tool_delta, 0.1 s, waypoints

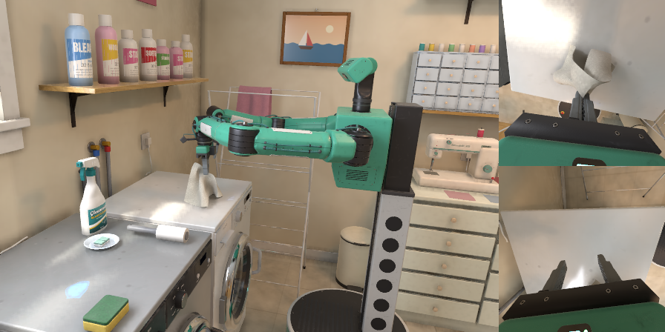R -190 452 1802, -17 98 4, 98 17 -6, 61. L -169 464 1540, 6 100 -1, 17 1 99, 2. Camera 603, 1 27 96, 100 -4 0

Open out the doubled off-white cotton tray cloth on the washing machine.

R500500500502500500500 L504501497500506500503
